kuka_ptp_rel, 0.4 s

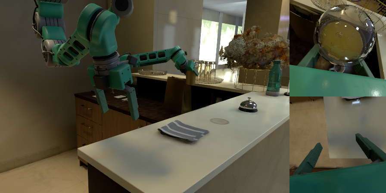R joints 27 -28 66 70 137 150 13, 384 -353 331, 3 32 -95, 100 -10 0, 104. L joints 30 -39 39 101 114 75 35, 307 591 343, 16 83 -54, 98 -19 0, 73. Torso joints 617. Base. Camera 743 -865 515, -46 86 -22, 88 48 2

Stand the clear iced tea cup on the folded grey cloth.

L: PTP_REL {A1 -9.81, A2 2.88, A3 1.29, A4 -1.50, A5 1.23, A6 1.08, A7 -3.43}
L: GRIP(68.9)
